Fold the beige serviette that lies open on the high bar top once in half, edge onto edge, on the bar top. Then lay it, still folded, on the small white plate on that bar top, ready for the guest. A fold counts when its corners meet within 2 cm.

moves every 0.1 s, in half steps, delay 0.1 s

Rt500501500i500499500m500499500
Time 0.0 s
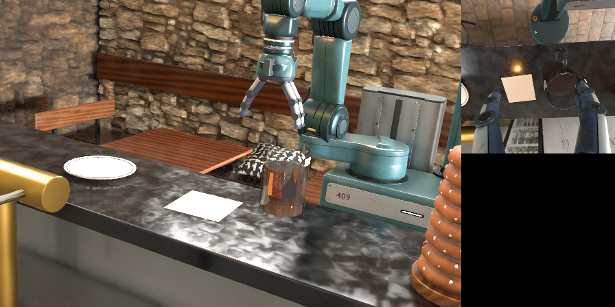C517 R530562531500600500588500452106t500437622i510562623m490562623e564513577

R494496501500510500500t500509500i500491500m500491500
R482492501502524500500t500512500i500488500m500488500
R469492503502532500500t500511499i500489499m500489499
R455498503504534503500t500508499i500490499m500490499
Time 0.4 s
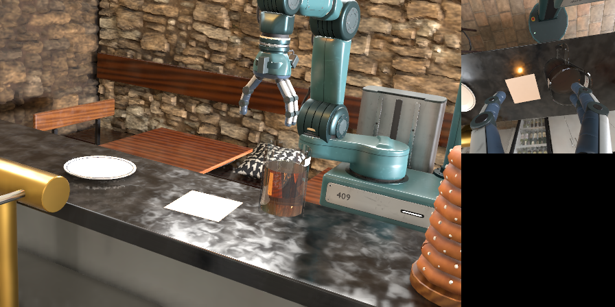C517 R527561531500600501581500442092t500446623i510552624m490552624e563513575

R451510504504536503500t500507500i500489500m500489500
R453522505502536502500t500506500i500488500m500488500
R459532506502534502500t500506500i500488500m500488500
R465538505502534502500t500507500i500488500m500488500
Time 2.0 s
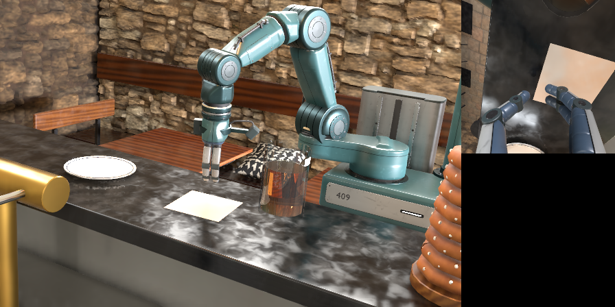C517 R503597534502600509487509401017t500484620i510515621m490515621e545518562

R500532500502534500500t500494502
R502520500502534502500
R502510500502526502500
hold
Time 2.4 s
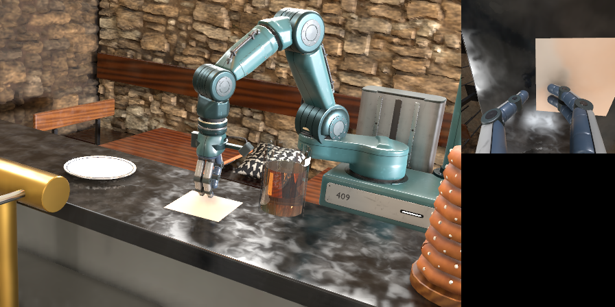C517 R502604534504599510462511408027t500479622i510520623m490520623e542520559

hold
hold
hold
hold
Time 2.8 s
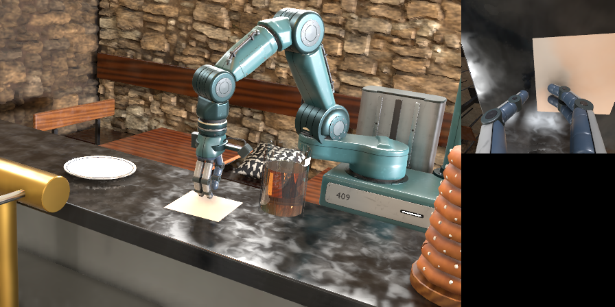C517 R502604534504599510460511409028t500478622i510520623m490520623e541520559

R504498501
R506498501
hold
hold
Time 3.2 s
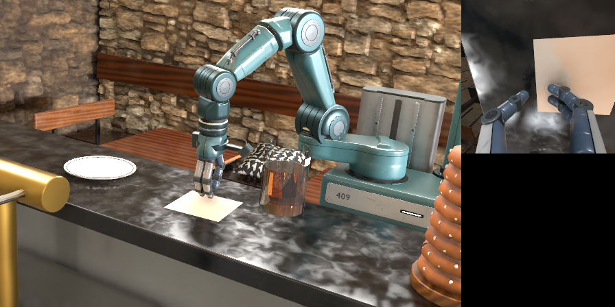C517 R503604534504599510460511409028t500478622i510520623m490520623e542520559

hold
R502502500
R502508500
R502510500
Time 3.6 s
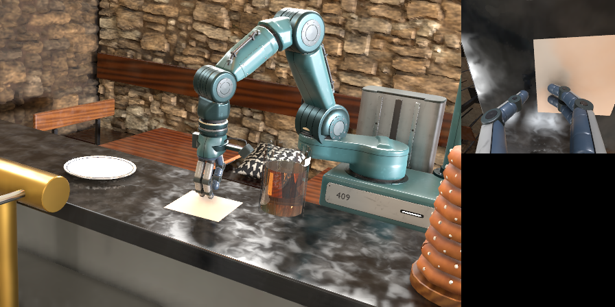C517 R503604534504599510460511409028t500478622i510520623m490520623e542520559

R502498500
hold
hold
hold
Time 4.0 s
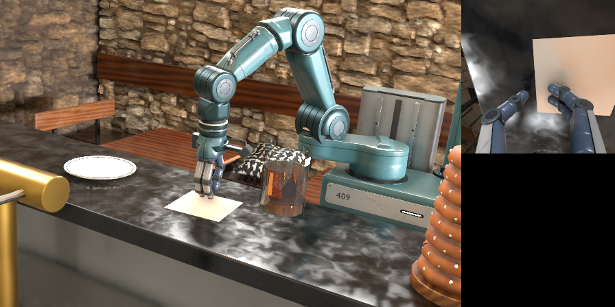C517 R503604534504599510460511409028t500478622i510520623m490520623e541520559

hold
hold
R502500500
R502504500
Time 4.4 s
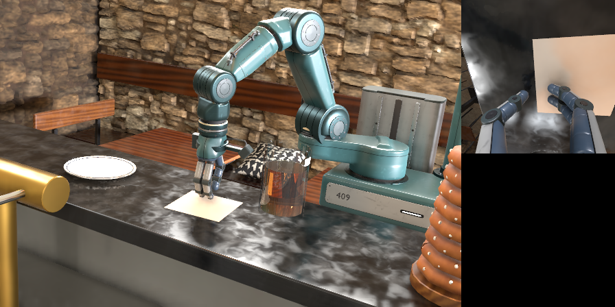C517 R503604534504599510460511409028t500478622i510520623m490520623e541520559

R502508500
R502498500
hold
hold
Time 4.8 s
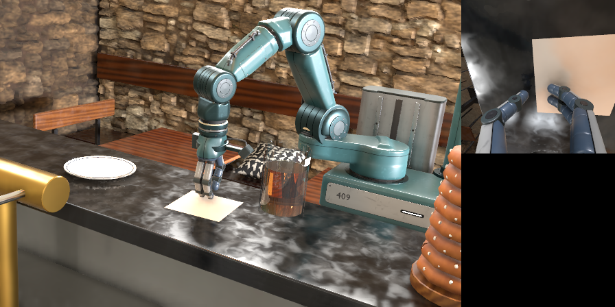C517 R503604534504599510460510409028t500478622i510520623m490520623e541520559

hold
hold
hold
R504500501
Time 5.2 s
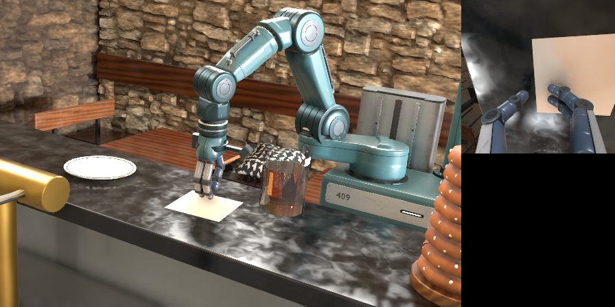C517 R503604534504599510460511409028t500478622i510520623m490520623e541520558

R504506503
R502510502
R502498500
hold
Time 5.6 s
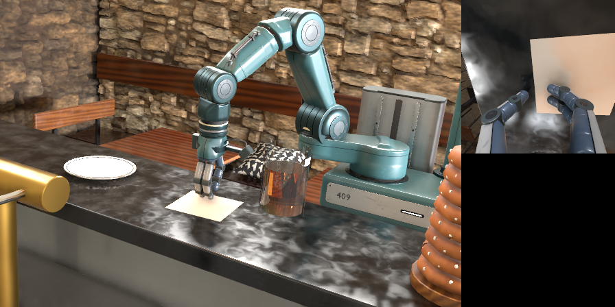C517 R503604534504599510460510409027t500478622i510520623m490520623e541520559

hold
hold
hold
hold
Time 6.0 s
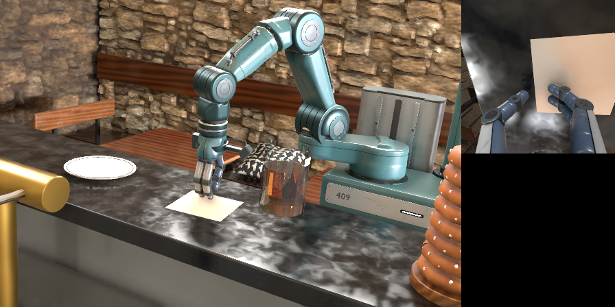C517 R503604534504599510460511409028t500478622i510520623m490520623e541520558

hold
Re503494492
Re506490485
R502500500e507490481
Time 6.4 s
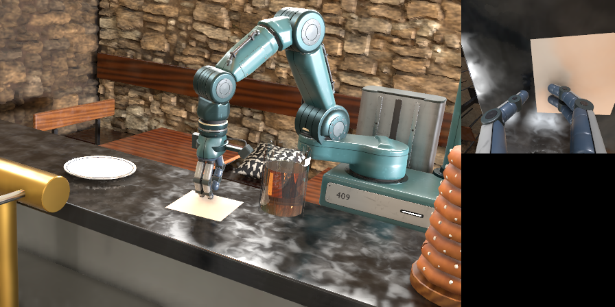C517 R503604534504599510460511409028t500478622i510521623m490521623e542520558

Re509492479
Re510494477
Re510494477
Re510496477
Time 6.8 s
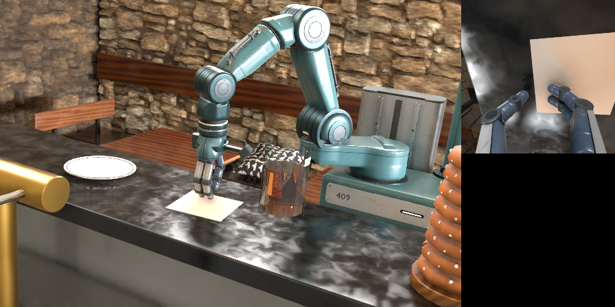C517 R503604534504599510460510409028t500478622i510520623m490520623e544518552

Re510498475
Re510498475
Re510500475
Re510500475
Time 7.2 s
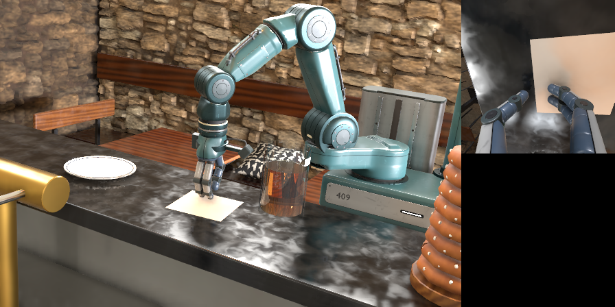C517 R503604534504599510460510409028t500478622i510520623m490520623e546517548

Ri500501501e510502475
Re510502475
Rm500501501e510504477
Rm500501500e510504477
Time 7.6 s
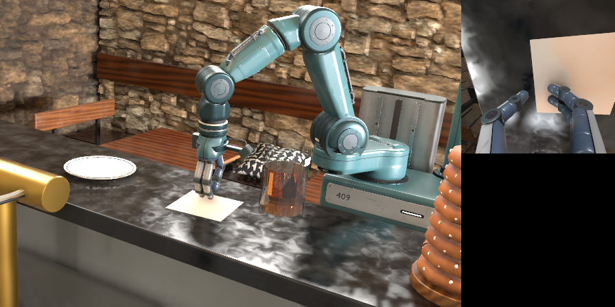C517 R503604534504599509460510409028t500478622i510520623m490520623e548518543

Re510506477
Ri500502500e507508479
Re509508481
Re509510481
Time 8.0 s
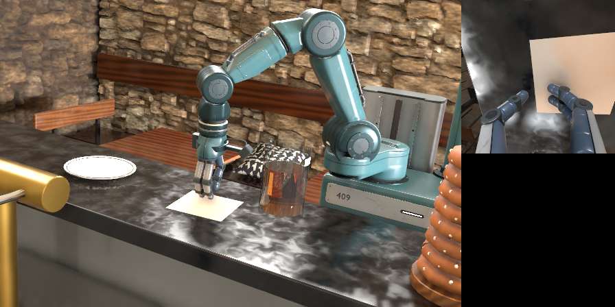C517 R503604534504599509460510409028t500478622i510520623m490521623e550519537

Re509512483
Re508510487
R501500508
R500502514500502500500
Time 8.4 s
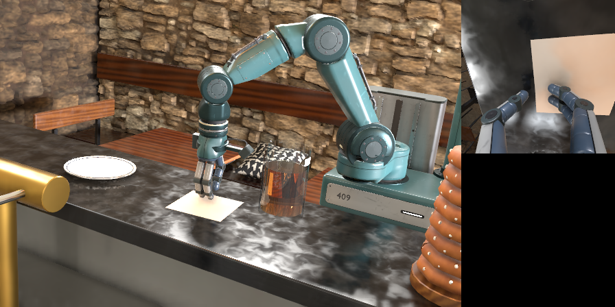C517 R503604534504599510460510409028t500478622i510521623m490521623e551521535

R499502522i500501501
R496502528500502500500
R495502530m500499500
R497502530500502500500
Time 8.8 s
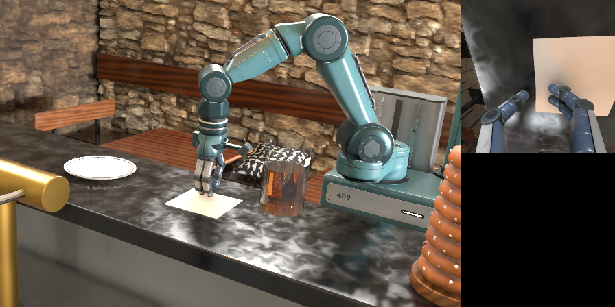C517 R503604538504599509459510409029t500478622i510521623m490521623e551521537

R497502530
R497502530502502500500
R498502528i500500501
R498502528500502500500
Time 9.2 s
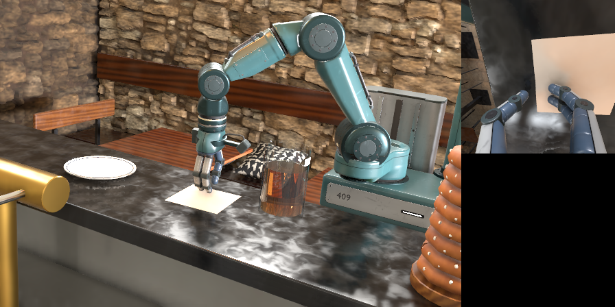C517 R502604544504599509458510410028t500478622i510521623m490520623e551521539

R497502530
R497502530502502500500
R497502530502502500500
R497502530
